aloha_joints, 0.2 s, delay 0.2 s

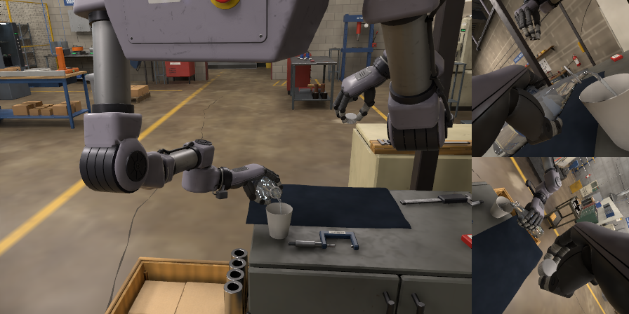R joints 28 11 84 -125 109 71, 504 -135 273, 30 17 -94, -45 89 1, 25, tips 15 27 124, 22 67 125, 5 67 126, -12 43 56, -28 40 51. L joints -22 -6 103 74 -47 -83, 356 41 69, 39 -50 -77, -60 50 -63, 23, tips 17 -27 122, 22 -68 124, 5 -62 123, -13 -71 121, -35 -80 109. Torso joints 798. Base. Camera -510 -259 515, 85 40 -34, 42 -91 -3
[-0.390, -0.106, 1.801, 1.294, -0.816, -1.457, 0.24, 0.017, -0.027, 0.122, 0.022, -0.068, 0.124, 0.005, -0.062, 0.123, -0.013, -0.071, 0.121, -0.035, -0.080, 0.109, 0.480, 0.186, 1.464, -2.182, 1.894, 1.245, 0.26, 0.015, 0.027, 0.124, 0.022, 0.067, 0.125, 0.005, 0.067, 0.126, -0.012, 0.043, 0.056, -0.028, 0.040, 0.051, 0.798, 0.000, 0.000, 0.000]

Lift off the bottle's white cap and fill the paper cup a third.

[-0.392, -0.108, 1.808, 1.285, -0.816, -1.456, 0.09, 0.019, -0.060, 0.109, 0.021, -0.048, 0.118, 0.005, -0.056, 0.121, -0.013, -0.068, 0.120, -0.034, -0.075, 0.109, 0.481, 0.186, 1.463, -2.182, 1.894, 1.245, 0.10, 0.015, 0.035, 0.122, 0.022, 0.063, 0.124, 0.005, 0.063, 0.124, -0.012, 0.043, 0.056, -0.027, 0.040, 0.051, 0.798, 0.000, 0.000, 0.000]
